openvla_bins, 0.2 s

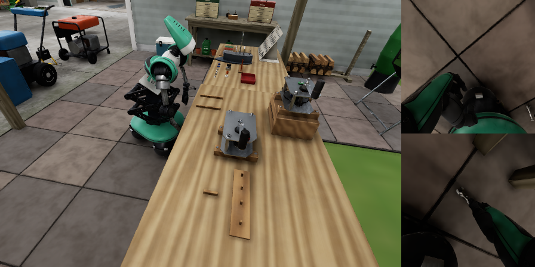R -218 183 1930, -77 44 46, 60 75 29, 28, tips 55 104 74, 27 141 100, 5 153 102, -17 145 97, -40 123 85. L -177 -335 2300, -18 90 -39, -4 -41 -91, 21, tips 17 -22 107, 17 -72 108, 6 -44 74, -10 -40 66, -22 -39 59. Base. Camera 1447, 5 -78 -62

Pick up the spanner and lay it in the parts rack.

128 128 128 128 128 128 74 128 128 128 128 128 128 128 128 128 128 128 128 128 128 128 128 128 128 128 128 128 55 128 128 128 128 128 128 128 128 128 128 128 128 128 128 128 137 157 128
